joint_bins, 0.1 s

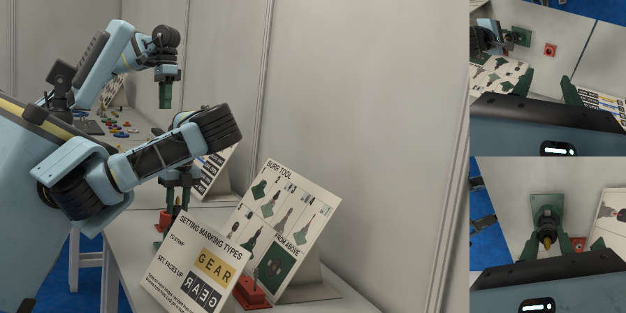R joints -24 147 63 119 115 -73 171, 420 -134 132, 0 0 -100, 99 -11 0, 35. L joints 151 17 -79 65 -60 114 -138, 499 88 391, -5 -16 -99, 31 94 -16, 55. Torso joints 375. Camera -438 -1363 634, 63 74 -22, 77 -63 9

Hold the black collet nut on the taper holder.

129 128 127 128 128 128 131 68 128 128 128 128 128 128 128 127 128
